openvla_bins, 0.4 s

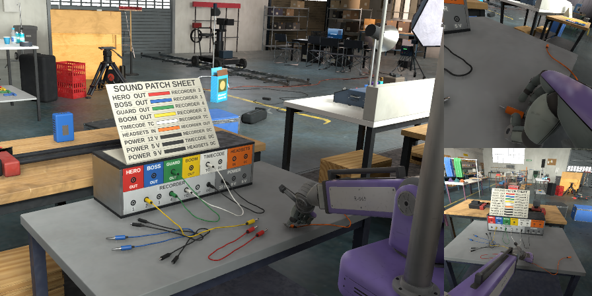R 247 272 1745, -40 78 48, 55 -21 81, 8, tips 17 29 104, 18 67 106, 6 36 87, -9 31 78, -18 33 70. Base. Camera 751, 4 -96 -28

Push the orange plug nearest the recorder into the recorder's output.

128 134 128 128 128 128 22 128 128 128 128 128 128 128 128 128 128 128 128 128 128 128 128 128 128
